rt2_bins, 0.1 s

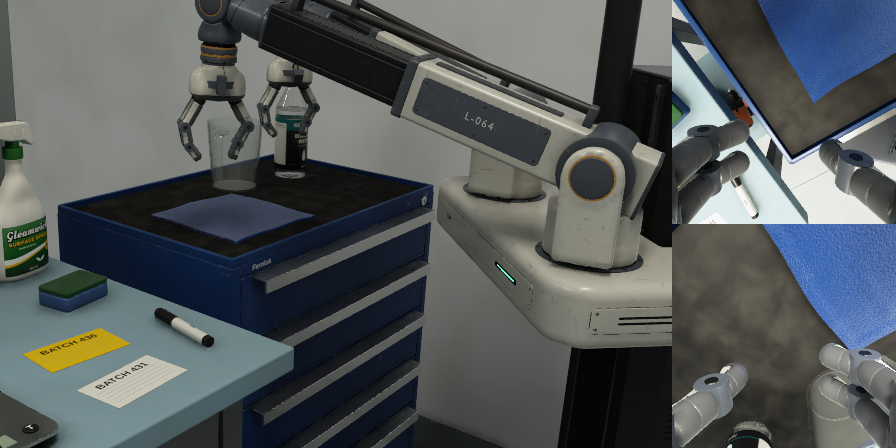R 416 -467 154, 1 0 -100, 99 16 1, 47, tips 0 -33 146, 12 31 147, -12 31 147. L 571 -181 171, 4 -3 -100, -99 -16 -4, 46, tips 0 32 145, 12 -31 146, -12 -31 146. Camera 605 1209 482, -17 -94 -30, -99 16 4

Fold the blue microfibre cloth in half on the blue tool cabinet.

0 130 132 126 129 127 115 159 128 128 128 128 128 128 128 128 128 129 122 126 127 128 113 159 128 128 128 128 128 128 128 128 128
